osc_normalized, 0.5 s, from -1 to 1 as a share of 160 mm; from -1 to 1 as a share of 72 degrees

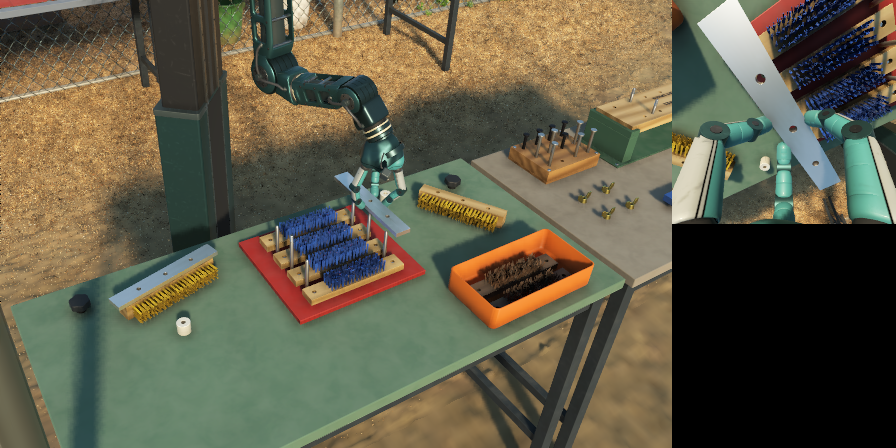R 353 -193 135, -5 -4 -100, -94 34 3, 38, tips 0 -24 150, 31 18 153, -20 12 150. Base. Camera 427 -1479 1044, -10 79 -61, 99 15 4

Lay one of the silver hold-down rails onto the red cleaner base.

[0.002, -0.003, -0.110, -0.009, 0.018, 0.000, 0.68, 0.000, 0.000, 0.000, 0.000, 0.000, 0.000, 0.000, 0.000, 0.000, 0.000, 0.000, 0.000]
